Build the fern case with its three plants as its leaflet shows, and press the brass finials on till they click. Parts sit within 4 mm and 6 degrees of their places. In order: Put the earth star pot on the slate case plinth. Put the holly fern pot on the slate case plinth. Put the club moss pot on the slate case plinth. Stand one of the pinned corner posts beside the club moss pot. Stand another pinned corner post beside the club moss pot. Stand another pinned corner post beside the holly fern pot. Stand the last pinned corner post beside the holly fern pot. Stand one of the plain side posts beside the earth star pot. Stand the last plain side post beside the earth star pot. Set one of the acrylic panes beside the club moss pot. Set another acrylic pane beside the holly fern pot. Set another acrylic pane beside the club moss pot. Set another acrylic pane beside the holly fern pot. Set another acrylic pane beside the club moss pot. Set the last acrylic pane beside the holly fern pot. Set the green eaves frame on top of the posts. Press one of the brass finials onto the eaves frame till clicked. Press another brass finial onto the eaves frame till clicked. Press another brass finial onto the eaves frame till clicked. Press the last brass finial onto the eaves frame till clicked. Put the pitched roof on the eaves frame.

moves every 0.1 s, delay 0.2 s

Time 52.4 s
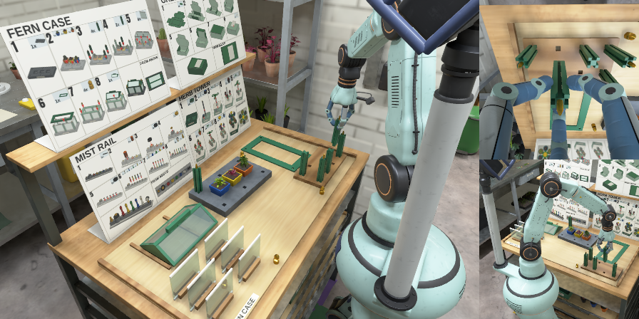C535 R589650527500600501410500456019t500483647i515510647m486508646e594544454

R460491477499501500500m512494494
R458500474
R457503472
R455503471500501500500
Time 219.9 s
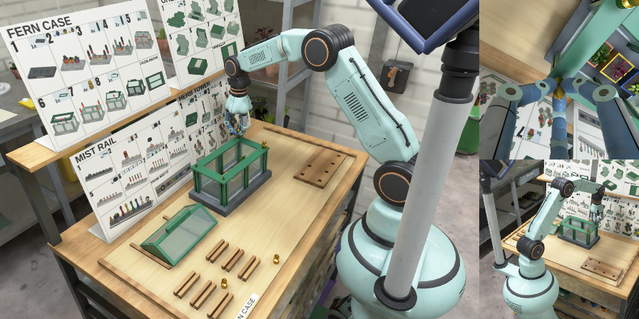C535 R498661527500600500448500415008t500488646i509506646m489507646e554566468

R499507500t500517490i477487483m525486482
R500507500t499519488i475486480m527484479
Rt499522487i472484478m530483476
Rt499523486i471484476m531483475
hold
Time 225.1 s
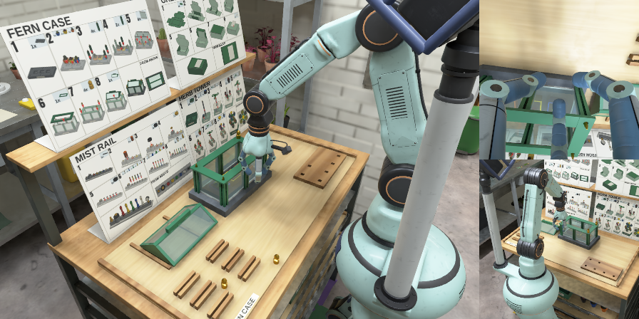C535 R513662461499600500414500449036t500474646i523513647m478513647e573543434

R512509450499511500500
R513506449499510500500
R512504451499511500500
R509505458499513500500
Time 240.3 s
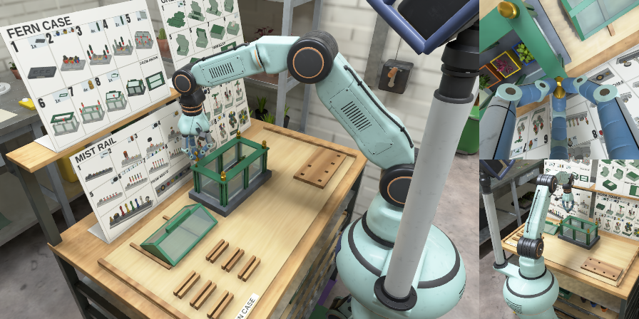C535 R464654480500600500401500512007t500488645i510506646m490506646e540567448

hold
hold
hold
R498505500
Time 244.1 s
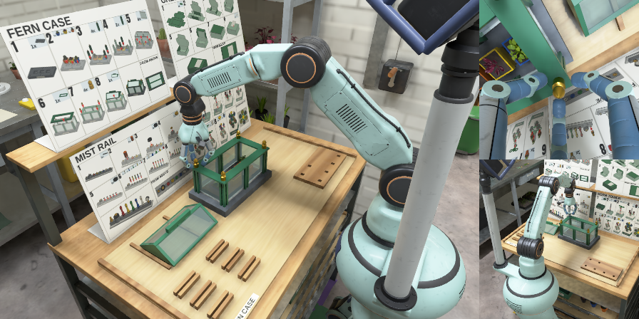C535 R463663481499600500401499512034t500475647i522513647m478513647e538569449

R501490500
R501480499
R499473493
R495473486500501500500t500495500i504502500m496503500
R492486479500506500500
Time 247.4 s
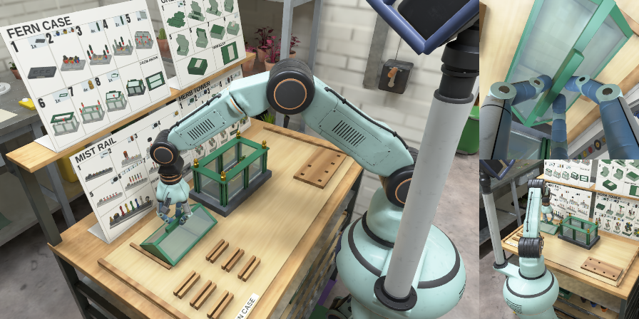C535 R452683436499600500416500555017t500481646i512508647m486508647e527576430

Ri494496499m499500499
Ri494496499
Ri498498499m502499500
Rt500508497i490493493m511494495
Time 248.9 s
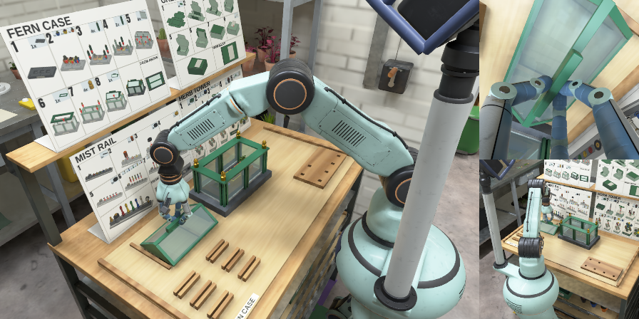C535 R453683436500600500416500555005t500482646i504505646m493504644e528575430

R501461498
R501454499
R500448500
R500447501500500499500
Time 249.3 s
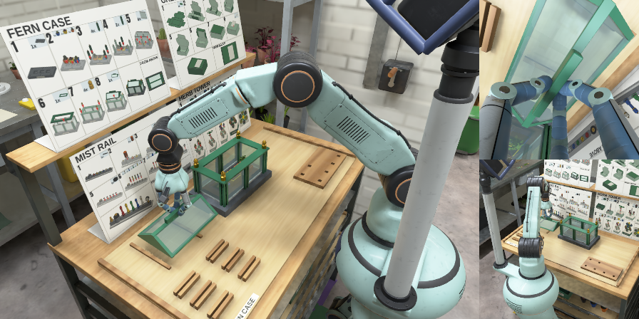C535 R453671436499600500416499555005t500482646i504504646m493505644e531570429

R501449503
R505451510
R510454519
R518467529500501500500
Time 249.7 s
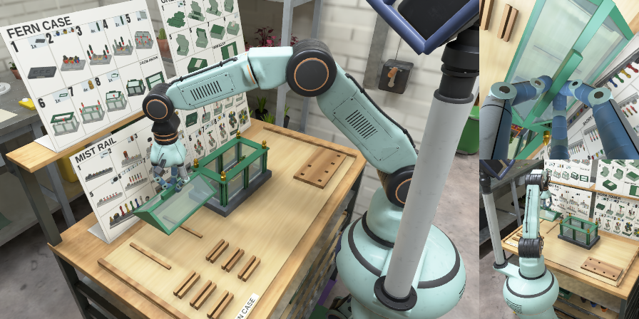C535 R453649436500600500416500555005t500482646i504504646m493505644e537564429

R525480538
R527492542500501499500
R528499544500502499500i482484485
R528503544
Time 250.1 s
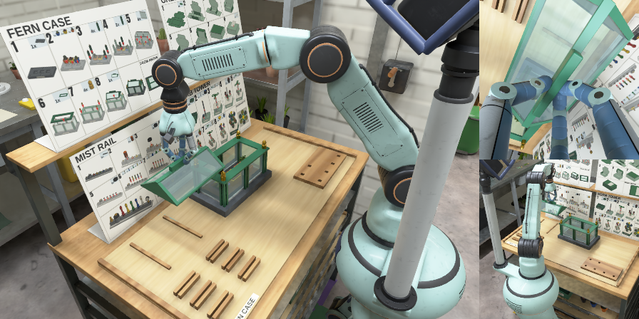C535 R460634448499600500417499556005t500482646i504504646m493505644e545558433

R529503543500501500500
R529503543500502500500
R529503543
R528503542
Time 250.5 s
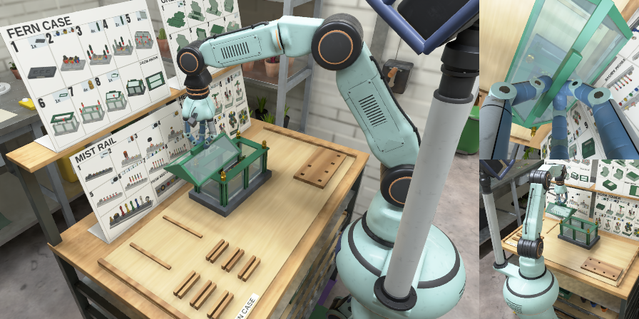C535 R473635467499600499418500557005t500482646i505504646m494505644e553554439

R527502541500501499500
R526503539500502499500
R523505535
R514509521t500520489i483484485
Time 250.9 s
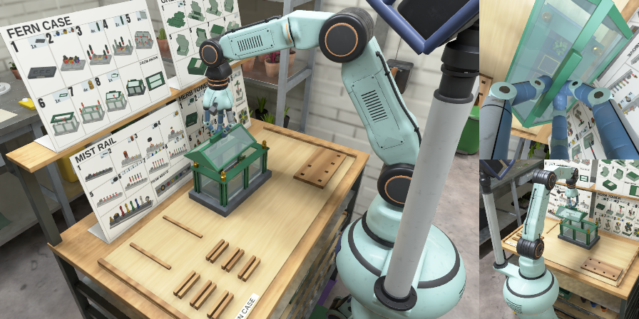C535 R485636486500600499419500559005t500482646i505504646m494505644e558552445

R506512508
R501509501
hold
hold
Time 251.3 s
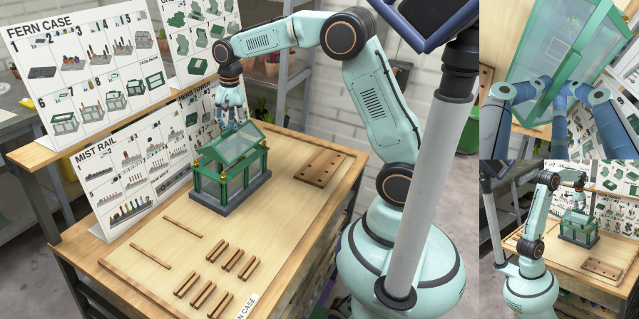C535 R491640496500600499420501560005t500482646i505504646m494505644e560553449

hold
R499508500499500500500
R498516501498500500500
R498519501498500500500
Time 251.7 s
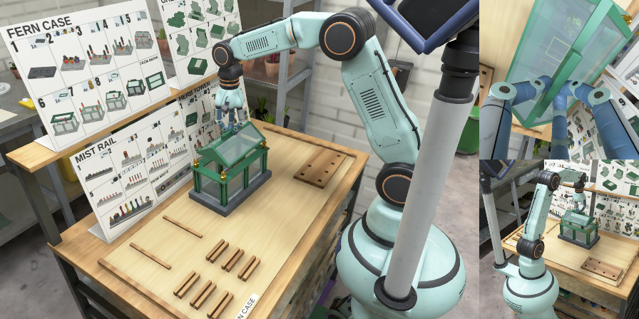C535 R491641496500600499420501560005t500482646i505504646m494505644e559553449

R499516500
R501510499
R501503499
Rt500519491i479486483
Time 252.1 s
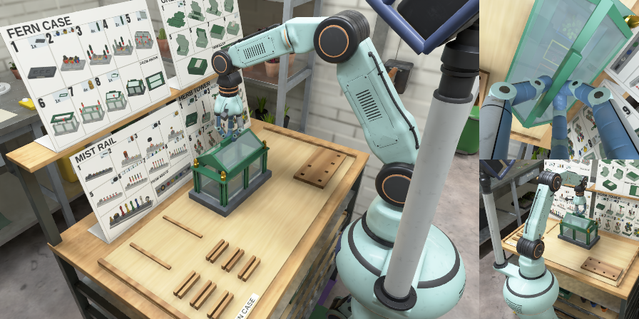C535 R491648496500600497420502560005t500482646i505504646m494505644e557555451

hold
hold
R500502501499501499500
R499504501
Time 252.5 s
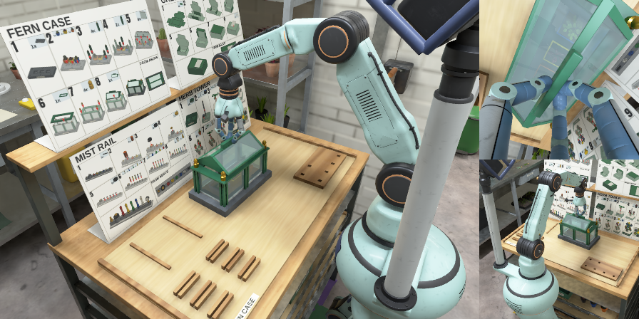C535 R491649496500600497420502560005t500482646i504505646m494505644e557555451

R499506501t500519490
R499506500
hold
R500502499
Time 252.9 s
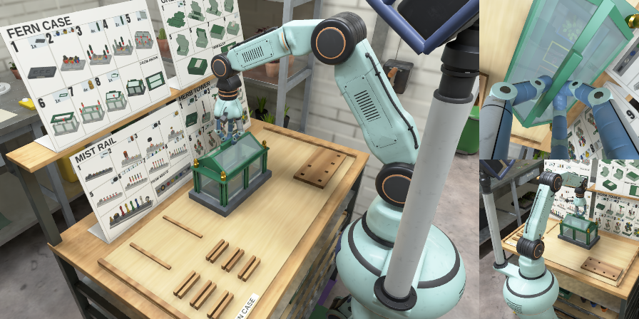C535 R490652496501600496420503560005t500482646i504505646m494505644e556556453

hold
hold
R500494499
R500487499
R500482500
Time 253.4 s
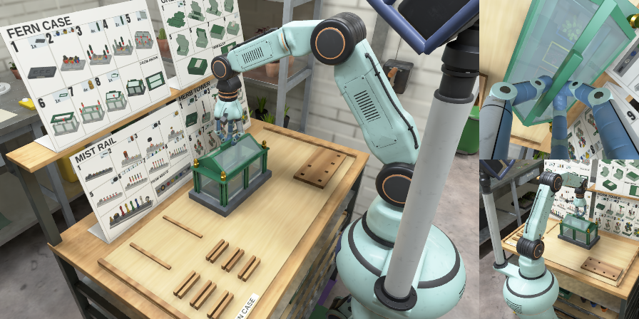C535 R490652496501600496420503560005t500482646i504505646m494505644e556556453

R500481501
R500482501
R500485500
R500491499
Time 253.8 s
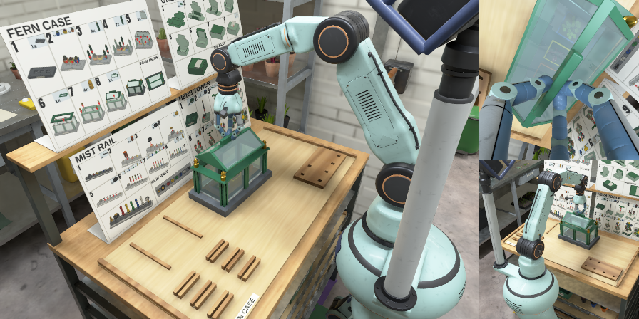C535 R490644496501600496420503560005t500482646i504505646m494505644e558555451

hold
R500499500
hold
R500500500
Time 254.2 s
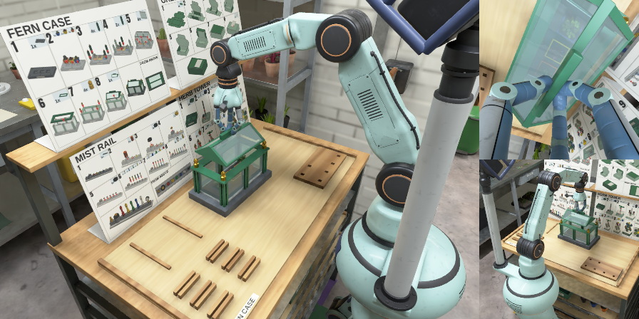C535 R490641496501600496420503560005t500482646i504505646m494505644e558554451

R501505499500498499500
R502510499500497499500
R502513499
R502514500
R501513500
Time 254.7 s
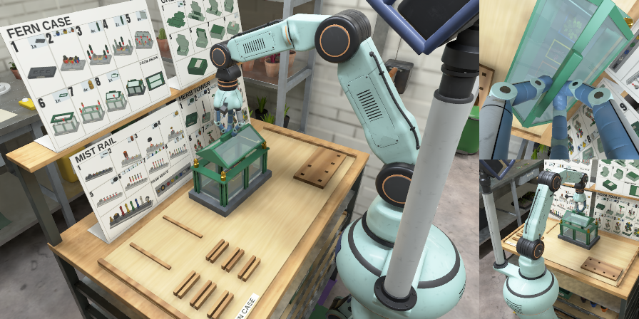C535 R491643496502600496419504559005t500482646i504505646m494505644e557555451

R499510500
R499505500
hold
hold
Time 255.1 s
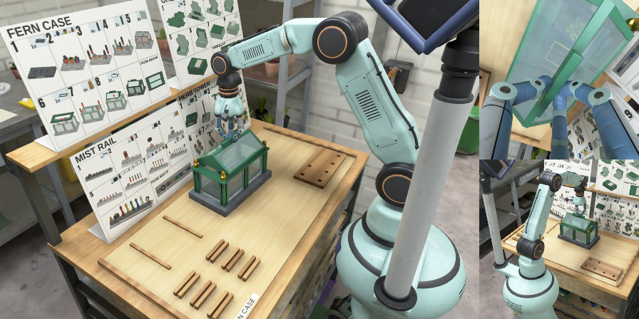C535 R491649496502600496419504558005t500482646i504505646m494505644e556556452

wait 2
R499502500
R498504500
R499505500
R500505500
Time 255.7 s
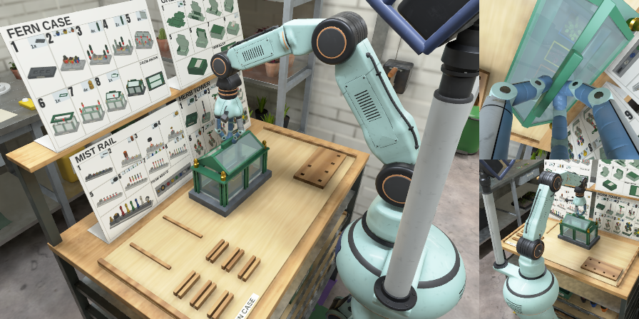C535 R491650496502600496419504558005t500482646i504505646m494505644e556556452

R500504500
hold
hold
hold
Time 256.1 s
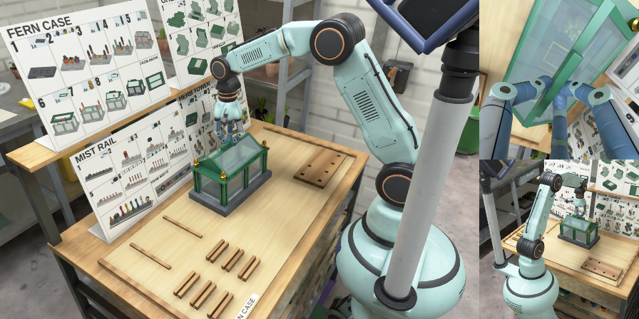C535 R490652496502600496419504558005t500482646i504505646m494505644e555557453

Rt500510496i489492493m510494494
Rt500499500i499500500m501500500
Rt500498500i502501500m498501500
Rt500497499i503502499m497502499
Rt500491499i514507499m489506500
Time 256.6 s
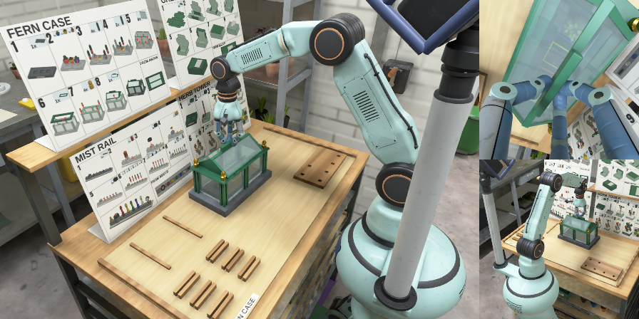C535 R490652496502600496419504558007t500481647i505505646m493505645e555557453

Rt500485499i520510500m484508501
Rt500491500i517508501m486507502
Rt500499501
Ri503501501m496502501
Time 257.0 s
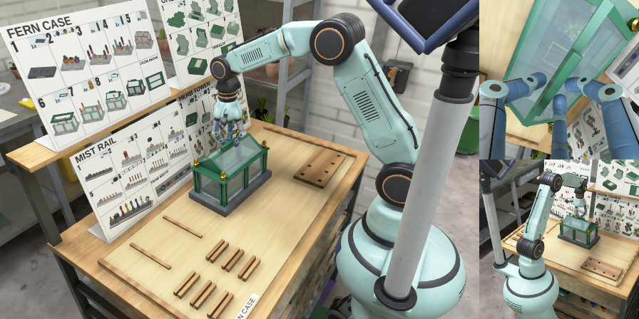C535 R490652496502600496419504558030t500471646i516511646m483510645e555557453

Rt500502500i501500500
hold
hold
R500489500
R501477499
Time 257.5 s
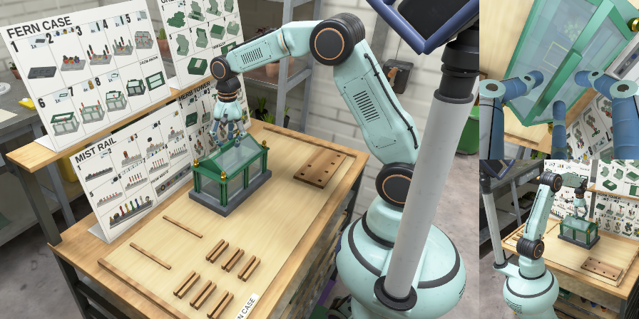C535 R490652496502600496419504558043t500470646i526515646m475515647e555557453

R506467496
R513464492
R526473483
R538486476
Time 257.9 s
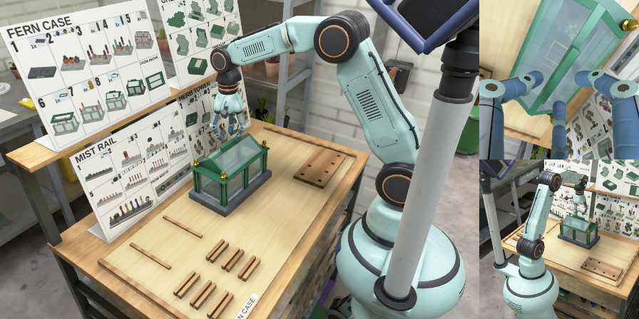C535 R492641495502600496419504558043t500470646i526515646m475515647e560552449

R542494473
R539497474
R530498480
R519498487500500499500
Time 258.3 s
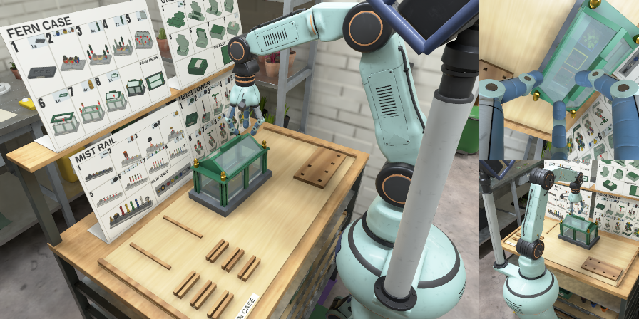C535 R506636486501600496419503558043t500470646i526515646m475515647e572545441

R509499494
hold
hold
hold
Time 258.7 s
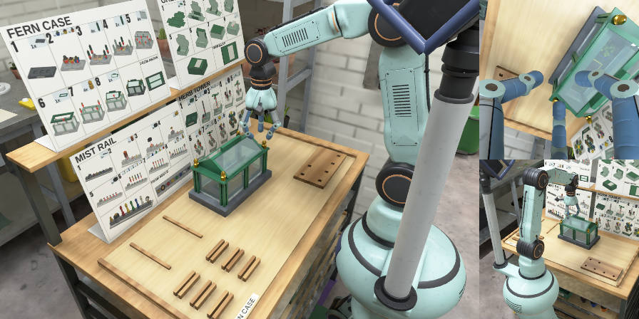C535 R515635480502600497419503558043t500470646i526515646m475515647e580541435

hold
hold
hold
hold
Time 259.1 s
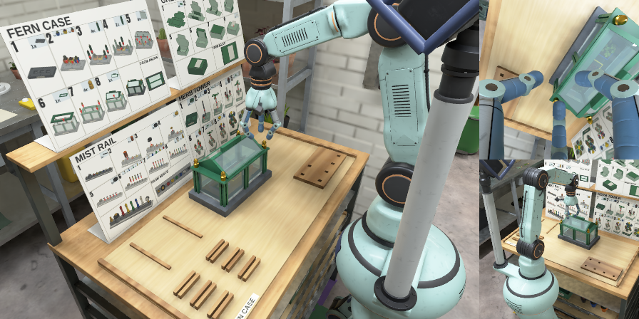C535 R515635480502600496419504558043t500470646i526515646m475515647e580541435

hold
hold
hold
hold
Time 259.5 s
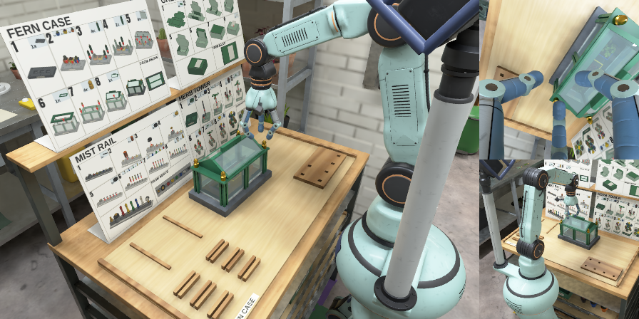C535 R515635480502600496419504558043t500470646i526515646m475515647e580541435

hold
